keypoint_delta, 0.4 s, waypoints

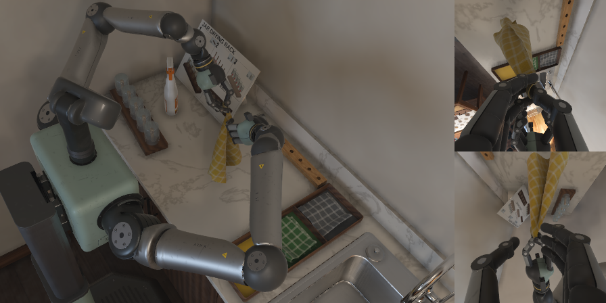R 123 985 943, -22 58 78, -86 26 -44, 36, tips 0 -28 145, 23 26 147, 0 26 147, -23 26 147. L 68 1002 1034, 46 84 -29, 86 -34 38, 0, tips 0 3 145, 23 4 145, 0 -11 149, -23 0 145. Base. Camera 2320, 6 76 64, 100 -8 0

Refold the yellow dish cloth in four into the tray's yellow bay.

R517514489477495501486489500t500500500i500500500m500500500r500501500 L503486487490510520488512530t500493497i500500500m500512496r500500500 B500500500
